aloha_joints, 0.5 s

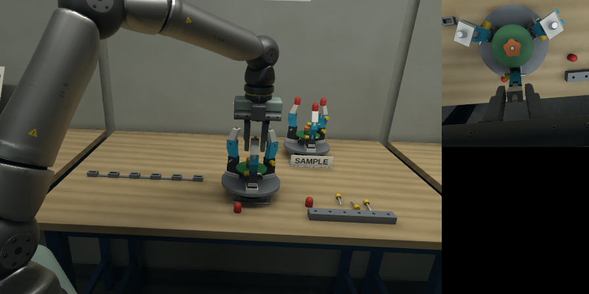R joints -24 30 -34 84 17 72 -58, 594 3 170, 0 0 -100, 71 -70 0, 28. Torso joints 461. Base. Camera 19 -498 465, 63 68 -37, 74 -67 3
[-0.412, 0.525, -0.597, 1.464, 0.303, 1.248, -1.010, 0.26, 0.461, 0.000, 0.000, 0.000]

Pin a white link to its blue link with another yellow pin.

[-0.424, 0.515, -0.630, 1.401, 0.305, 1.326, -1.010, 0.26, 0.461, 0.000, 0.000, 0.000]
